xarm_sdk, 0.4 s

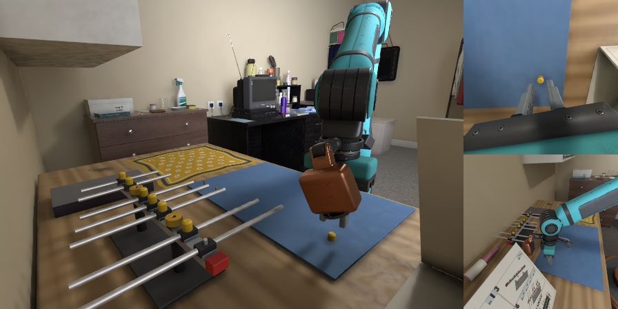R 671 92 58, 0 0 -100, 6 100 0, 26. Base. Camera 1112 200 303, -75 -60 -27, -62 79 -3
arm.set_servo_cartesian([671.3, 91.5, 58.0, 179.9, -0.2, 176.4])
arm.set_gripper_position(198)
base.move(0.0, 0.0, 0.0)

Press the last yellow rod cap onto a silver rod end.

arm.set_servo_cartesian([671.0, 91.1, 51.3, 179.9, -0.1, 176.4])
